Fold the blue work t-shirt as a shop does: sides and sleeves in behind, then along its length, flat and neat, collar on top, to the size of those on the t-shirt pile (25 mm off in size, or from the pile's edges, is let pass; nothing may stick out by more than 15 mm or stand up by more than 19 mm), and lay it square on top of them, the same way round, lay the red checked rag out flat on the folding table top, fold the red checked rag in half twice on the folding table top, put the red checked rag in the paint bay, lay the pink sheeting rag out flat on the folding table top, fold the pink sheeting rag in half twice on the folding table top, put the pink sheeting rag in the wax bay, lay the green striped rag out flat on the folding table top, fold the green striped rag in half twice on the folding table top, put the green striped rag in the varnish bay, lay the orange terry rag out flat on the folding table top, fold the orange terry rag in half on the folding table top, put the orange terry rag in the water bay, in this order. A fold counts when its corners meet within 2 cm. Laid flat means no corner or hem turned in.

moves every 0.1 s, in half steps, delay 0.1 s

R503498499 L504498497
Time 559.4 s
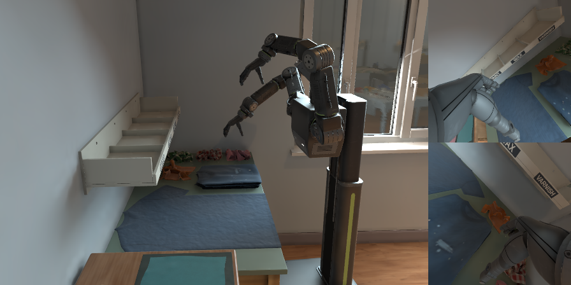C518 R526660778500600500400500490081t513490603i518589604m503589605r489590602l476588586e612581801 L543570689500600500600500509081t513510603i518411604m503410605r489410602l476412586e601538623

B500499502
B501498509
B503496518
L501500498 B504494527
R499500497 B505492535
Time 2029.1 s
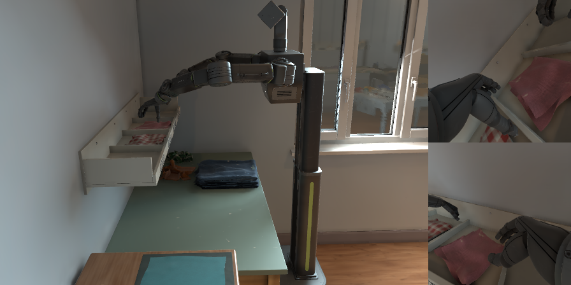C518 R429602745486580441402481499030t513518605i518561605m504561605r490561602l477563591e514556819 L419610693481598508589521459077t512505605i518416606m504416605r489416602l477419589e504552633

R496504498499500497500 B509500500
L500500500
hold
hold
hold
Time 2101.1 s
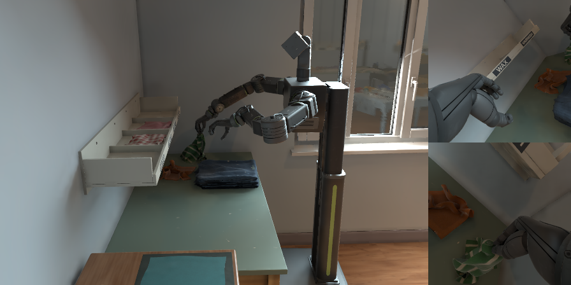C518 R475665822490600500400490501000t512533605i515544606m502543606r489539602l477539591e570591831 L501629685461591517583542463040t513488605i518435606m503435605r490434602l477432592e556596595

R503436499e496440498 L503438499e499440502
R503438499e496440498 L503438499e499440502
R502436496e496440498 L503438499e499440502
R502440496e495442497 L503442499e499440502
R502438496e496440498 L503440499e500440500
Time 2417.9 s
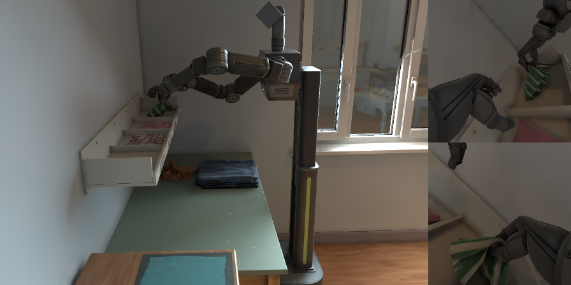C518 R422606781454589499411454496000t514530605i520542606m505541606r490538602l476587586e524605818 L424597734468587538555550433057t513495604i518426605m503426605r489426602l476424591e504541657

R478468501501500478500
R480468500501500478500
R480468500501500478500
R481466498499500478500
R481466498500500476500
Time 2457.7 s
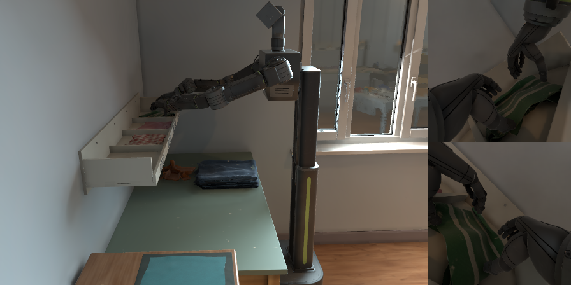C518 R425620790463593501407463501061t513503605i518576605m503576606r489576602l477576591e525594831 L421621766463580547567558453060t513497604i518425605m503424605r489424602l476422591e503585680

L503508499
L503506499
L504504497
hold
hold
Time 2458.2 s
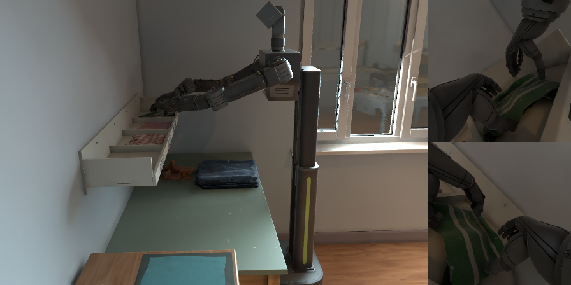C518 R425620790463593501407463501061t513503605i518576605m503576606r489576602l477576591e525594831 L421623766463580547567558453060t513497604i518425605m503424605r489424602l476422591e504586681

hold
L503500499
hold
hold
L503502499
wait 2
L504502497t500502500
hold
L503502499t500503500
L503504499
Lt499504500
hold
Lt499505500
hold
Lt500506499
hold
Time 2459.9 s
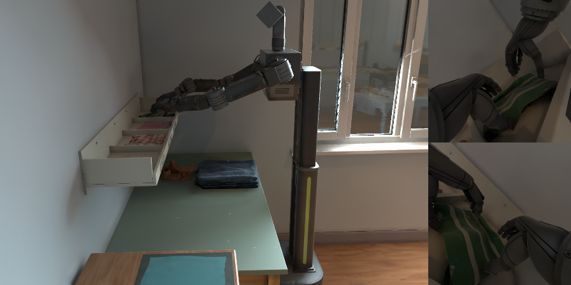C518 R425620790463593501407463501061t513503605i518576605m503576606r489576602l477576591e525594831 L421623766463580546567558453058t513495604i518425605m503424605r489424602l476422591e504586681

Lt500507499
R501500498
R501502498
R502506496 Lt500507499
R502510496 L503502499
R502512496 Lt499508499
R504512497500498500500 Lt499508500
R504510497
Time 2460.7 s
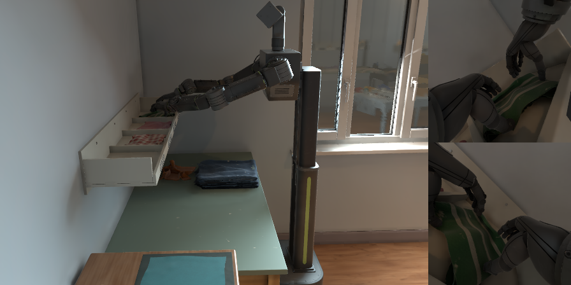C518 R424622789463593501407463501061t513503605i518576605m503576606r489576602l477576591e526595831 L421623766463580546567558453059t512496604i518425605m503424605r489424602l476422591e504586681

R502508496
Lt500508499
R502502496
hold
hold
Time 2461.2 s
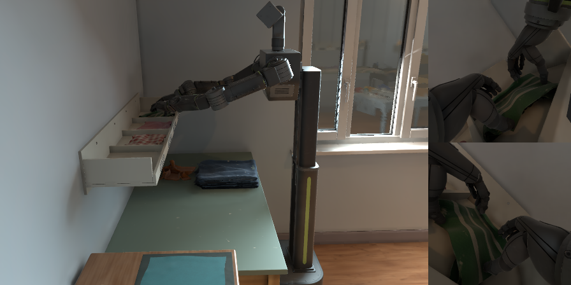C518 R425624789463593500407463500060t513503605i518576605m503576606r489576602l477576591e526595831 L421623766463580546567558453059t512496605i518425605m503424605r489424602l476422591e504586681

Lt500509499
hold
R501500498
hold
R501502498
R503502499
R503504499
Rt499500500 L503502499
R501504498 Lt501509498
hold
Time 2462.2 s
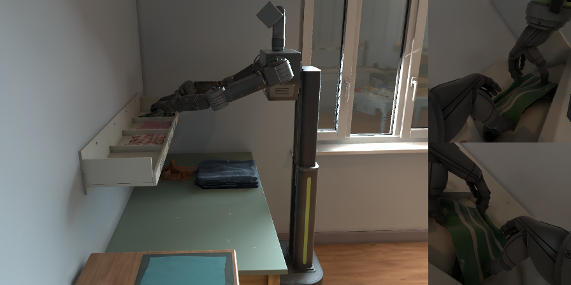C518 R425624789463593500407463500060t513503605i518576605m503576606r489576602l477576591e526596830 L421623766463580546567558453060t513497604i518425605m503424605r489424602l476422591e504586681

hold
L503504499t500506499
Lt500505499
Lt500504499
Lt500503499
R502502501502500501500t499499500
R501502503
R499500506504498502500 L503502499
R498500510505496503500t499498500
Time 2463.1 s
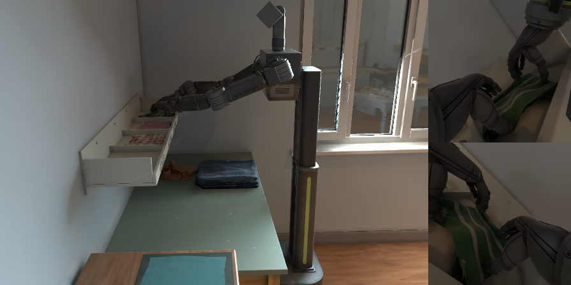C518 R425624789463593501407463500060t513504605i518576605m503576606r489576602l477576591e526596830 L421623766463580546567558453060t513497603i518425605m503424605r489424602l476422591e504586681

R497502512508494502500 L503504499
R496502514508494502500
R495500515509494500500
R495500515509494500500
R495500515511492501500t499499499 Lt499504500
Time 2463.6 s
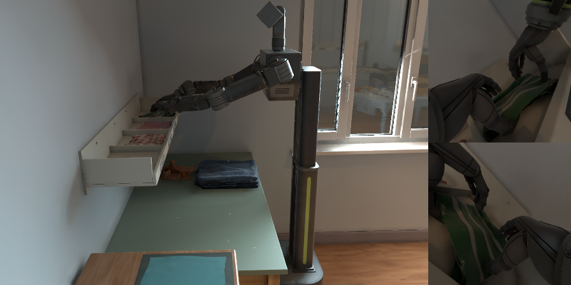C518 R424624792463593504407463495060t513503605i518576605m503576606r489576602l477576591e526594832 L421623766463580546567558453060t513497603i518425605m503424605r489424602l476422591e504586681

R495500515511492501500
R495500515511492501500 Lt499503500
R493500514512494499500t499499500
R493498514512492499500 Lt499503500
R493498514512492499500
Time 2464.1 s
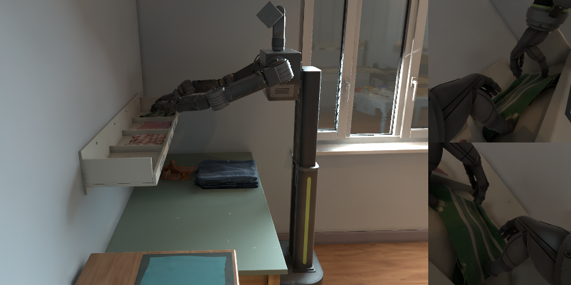C518 R422624796463592510408464486061t512502604i518576605m503576606r489576602l477577591e525592833 L421623766463580546567558453060t513497603i518425605m503424605r489424602l476422591e504586681

R493498514512492499500
R496500514512492499500t499500500
R496500514513492500500
R496502514512490497500 Lt499503500
R496502514512492497500t501501501
